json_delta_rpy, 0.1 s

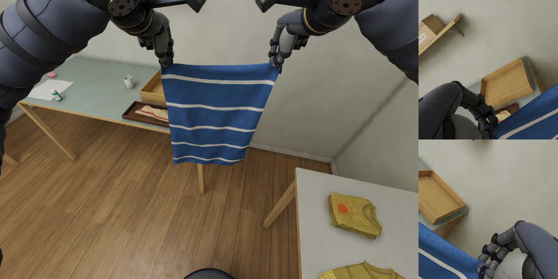R 546 -161 604, 21 0 -98, 98 0 21, 0, tips 20 44 121, 23 59 125, 5 52 123, -10 43 56, -22 42 51. L 548 102 603, 21 0 -98, -98 -1 -21, 0, tips 13 -44 121, 23 -57 124, 6 -59 124, -10 -43 56, -22 -42 51. Base. Head 0 49. Camera 129 0 803, 66 0 -75, 0 -100 0

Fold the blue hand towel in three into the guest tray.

{"base": {"forward": 0.5, "left": 0.0, "turn_left": 3.4}}
